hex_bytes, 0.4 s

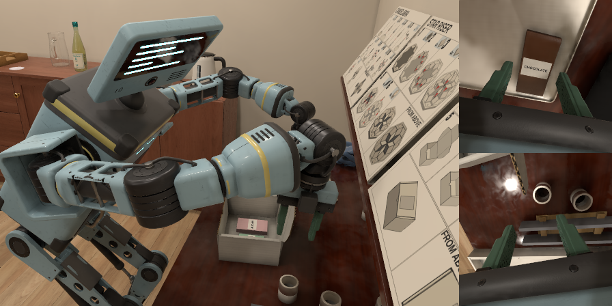R 157 474 624, -10 99 2, 99 10 -11, 56. L 275 623 1226, 0 100 0, -100 0 7, 61. Base. Camera 669, 2 43 90, 100 -4 0

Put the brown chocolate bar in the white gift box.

8008008008008008007C97F67FE8DE800800800715800800800
